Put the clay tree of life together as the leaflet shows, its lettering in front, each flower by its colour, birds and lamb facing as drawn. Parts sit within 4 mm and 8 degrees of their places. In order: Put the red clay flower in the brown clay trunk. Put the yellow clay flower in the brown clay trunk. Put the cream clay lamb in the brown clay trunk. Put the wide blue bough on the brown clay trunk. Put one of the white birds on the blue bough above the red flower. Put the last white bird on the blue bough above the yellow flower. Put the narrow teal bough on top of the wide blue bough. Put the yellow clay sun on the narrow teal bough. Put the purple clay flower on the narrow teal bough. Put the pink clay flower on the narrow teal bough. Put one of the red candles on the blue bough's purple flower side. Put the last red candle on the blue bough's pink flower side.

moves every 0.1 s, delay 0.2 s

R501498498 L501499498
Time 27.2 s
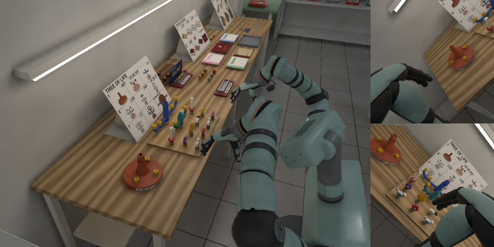C536 R559662506500600500406500534081t513490603i518589604m503590605e638661516 L526644407500600500594500466081t513510603i518411604m503410605e534617327

hold
R501497499 L500499499
R502495499e501495499 Le498499501
R502493498e503492499
R502491498e503489498
R502491498e504488498 L501500498e498496500
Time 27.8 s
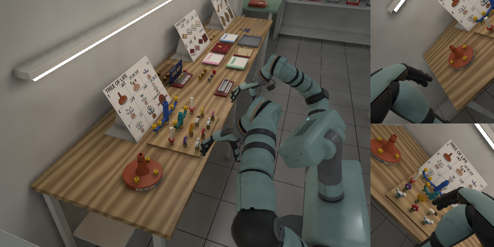C536 R559661506500600500406500534081t513490603i518589604m503590605e638660515 L525644407500600500594499466081t513510603i518411604m503410605e534617327

R501490498e504486497 Le498495500
R501488498e505484497 Le498494499
R501487498e506482497 Le498493499
R501486499e506480496 Le498492499
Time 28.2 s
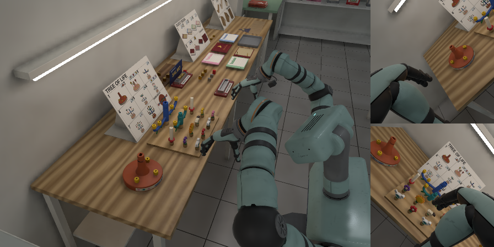C536 R559657506500600500406500534081t513490603i518589604m503590605e640655515 L525645407500600500594500466081t513510603i518411604m503410605e534614326

R501485499500500501500e507478496 Le498490499
R501484498e508476495 Le498490500
R501483498e508472494 Le498489500
R501482498e507471494 Le498489500
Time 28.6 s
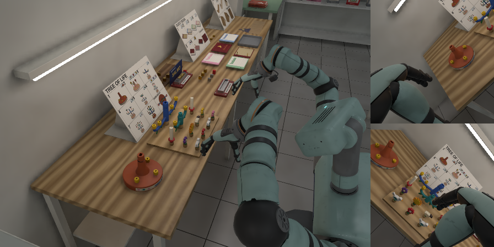C536 R559651506500600500406500534081t513490603i518589604m503590605e643647513 L525644407500600500594500466081t513510603i518411604m503410605e534610325

R501480499e508470493 Le499488500
R501480499e508468492 Le498489500
R501480498e508466491 Le498488500
R501478498e508464491 Le499487500
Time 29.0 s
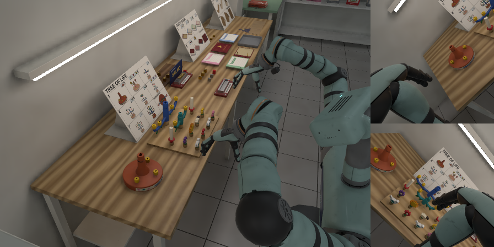C536 R559643506500600500406500534081t513490603i518589604m503590605e646634510 L526645407500600499594499466081t513510603i518411604m503410605e534604325

R501478498e507464490 Le499488501
R501478499e506465490 Le498489501
R501477499e506464489 Le498489501
R501476498e505463489 Le499488502
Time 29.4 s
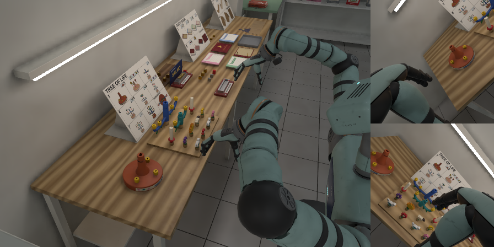C536 R559634505500600500406500534081t513490603i518589604m503590605e650618506 L526645407500600500594499466081t513510603i518411604m503410605e534598325

R501476498e504464489 Le499489502
R501477499e503465489 Le498489502
R501478499e503467490 Le498489502
R501478499e502468491 Le498489502
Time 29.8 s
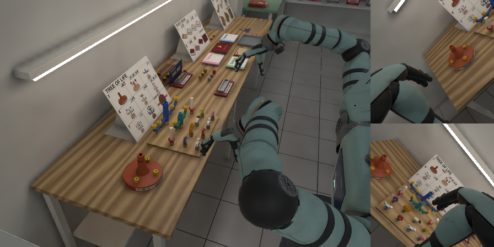C536 R559624506500600500406500534081t513490603i518589604m503590605e652603502 L526645407500600500594499466081t513510603i518411604m503410605e534592325

R501478498e501469491 Le498490502
R500479498e501471492 Le498490503
R500479498e500472493 Le498490503
R501479499e500472494 Le498490503
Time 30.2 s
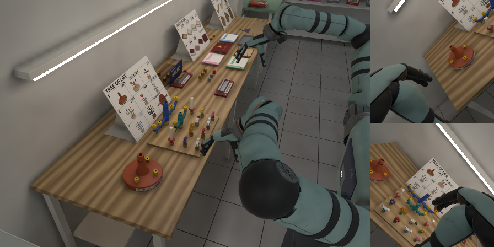C536 R559615506500600500406500534081t513490603i518589604m503590605e654588497 L526645407501600500594499466081t513510603i518411604m503410605e533587326

R501478499e500472494 Le498490503
R501478498e499472494 Le498491503
R501478498e499473494 Le498492503
R500479498e499475496 Le498492503
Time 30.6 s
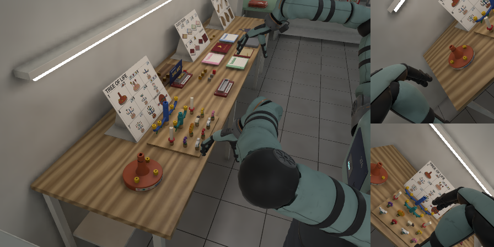C536 R559606506500600500406500534081t513490603i518589604m503590605e654576495 L525645407500600499594499466081t513510603i518411604m503410605e532583327

R500480499e498475496 Le498492503
R500479499e499476496 Le498492503
R501480498e499477497 Le498492504
R501480498e499477498 Le498492504
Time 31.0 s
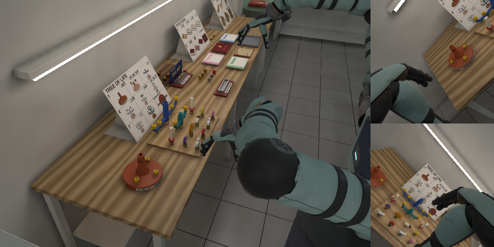C536 R559598506500600500406500534081t513490603i518589604m503590605e654565492 L525645407500600499594499466081t513510603i518411604m503410605e532579329

R501482498e499477498 Le497493503
R501483498e499478499 L501498499e497493503
R501484499e499481499 Le498494503
R501485499e498484499 Le498495502
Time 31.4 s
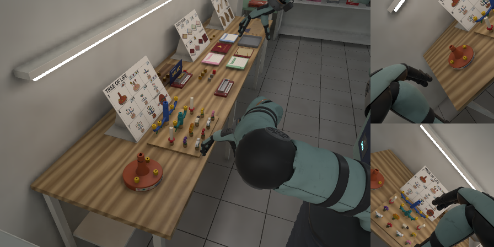C536 R559590506500600500406500534081t513490603i518589604m503590605e654554491 L526645407501600499594499466081t513510603i518411604m503410605e531575330

R501486498e498486499 Le498496502
R500487498e498487499 Le499496502
R501488498e498489499 Le499497501
R501489498e498491499 L501498498e499498501
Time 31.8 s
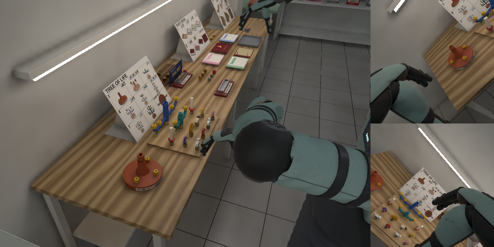C536 R559584506500600500406500534081t513490603i518589604m503590605e654547491 L526645407501600500594499466081t513510603i518411604m503410605e530572332

R501491498e498492499 Le499498501
R501492498e498493499
R501493498e498495499
R501495498e498497500
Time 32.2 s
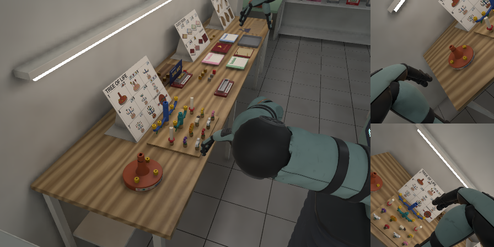C536 R559581506500600500406500534081t513490603i518589604m503590605e654543490 L526645407501600500594499466081t513510603i518411604m503410605e529571332

R501496498
hold
R501498498500500499500
hold
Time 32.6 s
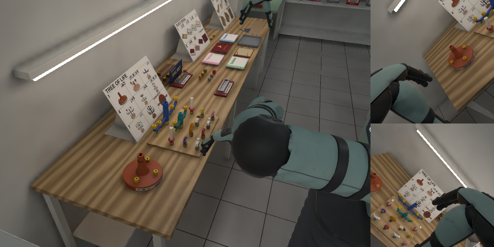C536 R559580506500600500406500534081t513490603i518589604m503590605e654541490 L526645407500600500594499466081t513510603i518411604m503410605e529571332

hold
hold
B505498503
B515495507
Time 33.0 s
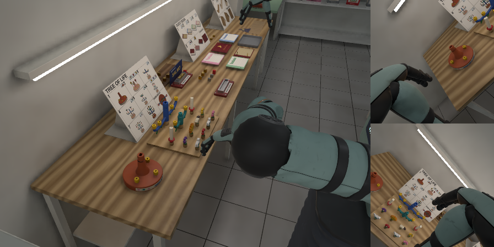C536 R559580506501600500406501534081t513490603i518589604m503590605e654541490 L526645407501600500594499466081t513510603i518411604m503410605e529571332

R498499501 B525492512
R494501504500500500500 B534489516
B542486520
B549483524
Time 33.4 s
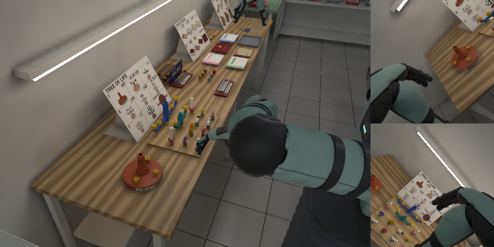C536 R551578507500600500405500532081t513490603i518589604m503590605e646541494 L520644408500600500595500468081t513510603i518411604m503410605e525571334

B555482526
B559481528
L500498498 B560480529
B560480529
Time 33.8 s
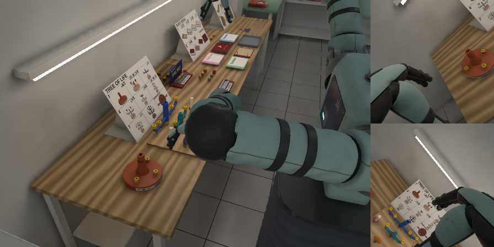C536 R521580517500600500403500524081t513490603i518589604m503590605e621541509 L498645416500600500597499476081t513510603i518411604m503410605e511571341

B558481528
B554483526
B549484523
B542486520
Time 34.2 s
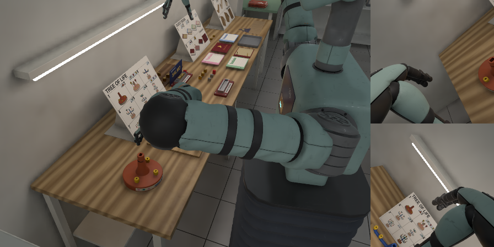C536 R486580524500600500401500516081t513490603i518589604m503590605e587541524 L472645420501600500599499484081t513510603i518411604m503410605e493571347

R505496497 B533489516
B524492511
B514495506
hold
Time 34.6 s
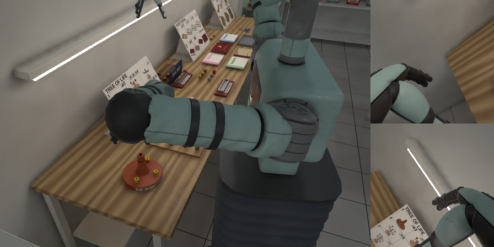C536 R463580527500600500401501510081t513490603i518589604m503590605e563541534 L456645423501600500599499490081t513510603i518411604m503410605e479570350

hold
hold
hold
hold
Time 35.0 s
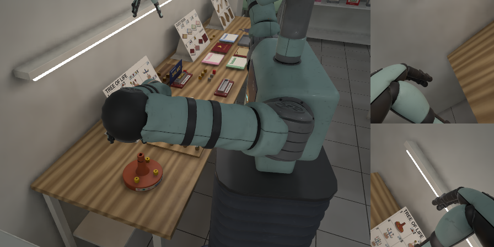C536 R462579526500600500400500509081t513490603i518589604m503590605e559541536 L455644422500600500600500490081t513510603i518411604m503410605e477570351

hold
hold
hold
hold
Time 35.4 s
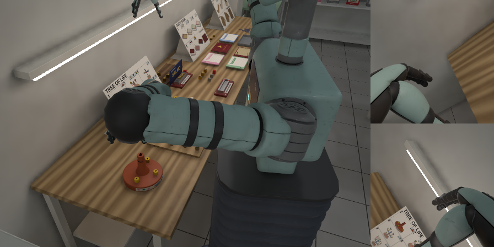C536 R461580527500600500400500510081t513490603i518589604m503590605e558541535 L454645423501600500600499491081t513510603i518411604m503410605e477571351

R508508499t500501501i500499501m500498500 L500502488500500502500
R511521502499501500500t500507501i500493501m500493500 L495508478501501503500
R514532504498500499500t500511501i500488501m500488500 L490513469502503502500
R516541505496499498500t500514501i500490500m500488500 L488518462503505502500
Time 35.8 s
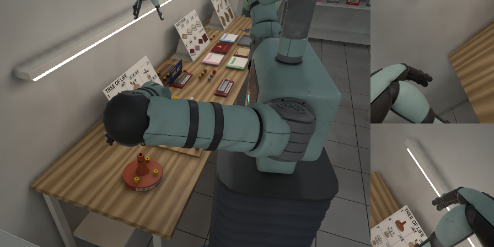C536 R463583527500600500400500510081t513491604i518588605m503588605e559542536 L454646420499600500600501490081t513510603i518411604m503410605e477571350

R519546506494498497500t500512500i500494499m500488500 L489522458504506502500
R521549507493496496500t500512500i500493499m500488500 L493525456504507502500
R522549505492496496500t500512500i500490500m500488500e507584534 L499527456504505504500
R522549506492496496500t500512500i500489500m500488500e509580522 L504527457504503507500
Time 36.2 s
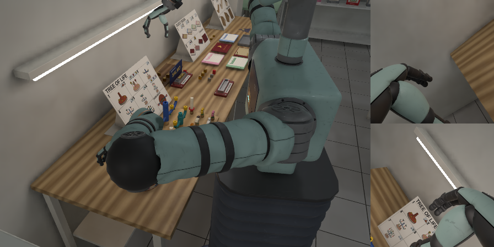C536 R470602530503600492400504508056t513506605i518575606m503573605e564555546 L449655403496600505598505482081t513510603i518411604m503410605e481579332

R525550508494498496500t500509500i500489500m500495500 L510527457502499510500
R525548505496499496500t500503500i500495500m500495500 L517527457500495513500
R525547503498501497500i500498500m500499500 L523526459499493515500e524529475
R526547502501503499500t500506499i500495499m500496499 L528523463499492515500e524529479
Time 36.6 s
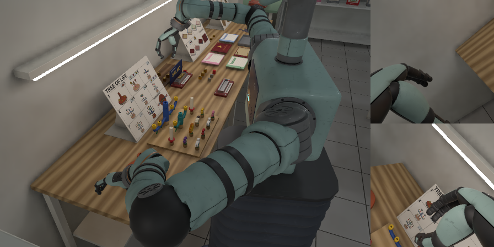C536 R480625533509598482400510502031t513518605i518562606m503562605e569589557 L451667385484598508597517481081t513510603i518411604m503410605e492589314

R527547501504506500500t500502500i500497500m500498500 L531518469500493513500e525528482
R528546499506508501500t500506499i500495499m500498500 L531514475500496511500e522521486
R528546496507509502500t500499500i500501500m500500501 L525511482500498508500
R528546493507509502500i500501500e533536479 L518506488500499505500
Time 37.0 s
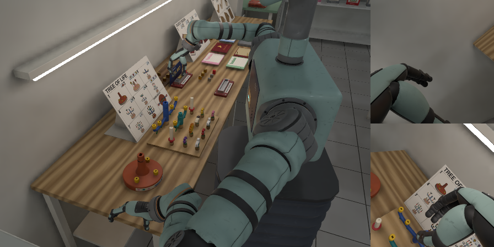C536 R491647534509598484401510509024t513521604i518558605m503558605e580606555 L463677369464593505593536490081t513510603i518411604m503410605e503602304

R528546490507508503500e533539473 L510503493
R527545489507508503500m500500499e532538468
R527545488506507502500e531535463
R527544488505506501500
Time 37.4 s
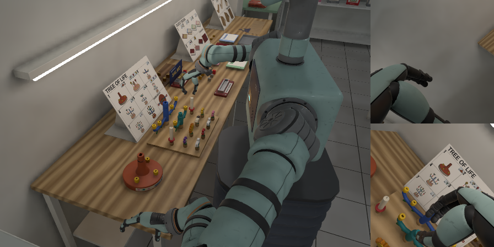C536 R503668531503600493403504523025t513521604i518558605m503559606e595622545 L470679365458591504590542491081t513510603i518411604m503410605e509606300

R525541489504505501500
R522536490503504501500
R517528492502503500500
R512519494
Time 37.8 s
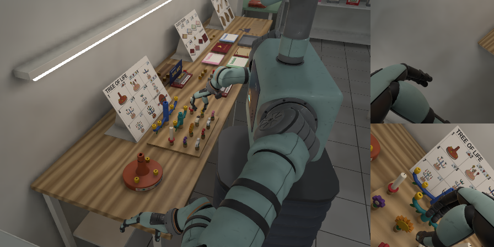C536 R515687527500600499405500532025t513521604i518558605m503558605e609635529 L470679365459591504590542491081t513510603i518411604m503410605e509606301

R506510498
hold
R500499500
hold
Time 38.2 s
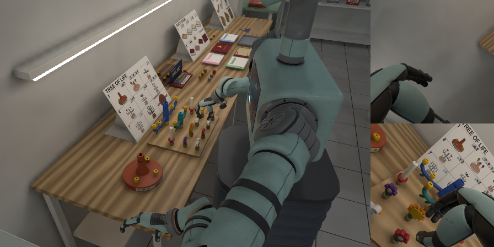C536 R519695525500600500406500533025t513521604i518558605m503558605e614638520 L470679365459591504590542491081t513510603i518411604m503410605e509606301

hold
hold
R500498500
R499497501 L500498499
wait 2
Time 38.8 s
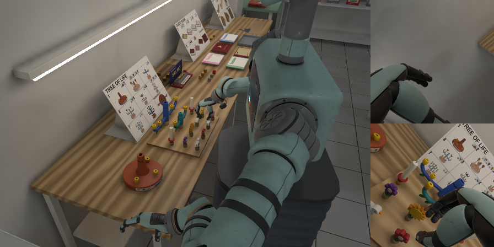C536 R519694525500600500406500533025t513521604i518558605m503558605e614638520 L470679365459591504590542491081t513510603i518411604m503410605e509606301

hold
R500508499
R500519499
R500527500
R500531500
